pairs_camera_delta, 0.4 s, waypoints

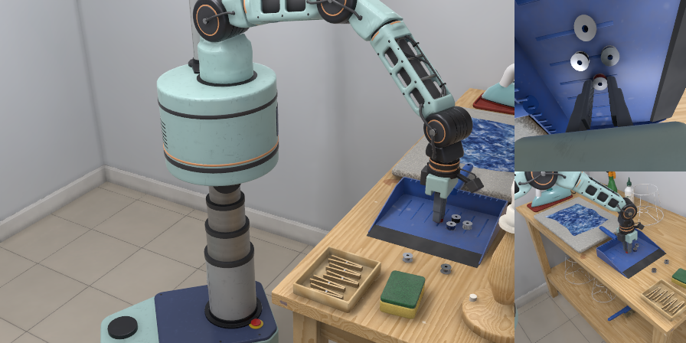R 409 111 1438, 4 89 46, -53 41 -74, 19. Camera 776, -4 -89 -46

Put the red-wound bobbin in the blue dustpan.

position x=+1 y=+1 z=+0 rotation rx=+0.1 ry=+0.2 rz=+0.5 grip=+11
